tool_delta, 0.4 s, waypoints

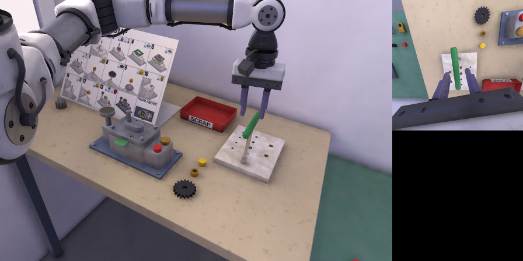R 163 331 559, 5 100 -8, -94 7 32, 35. Base. Camera 517, 4 58 81, 100 -7 0

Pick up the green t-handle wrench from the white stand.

R499495524494494514500
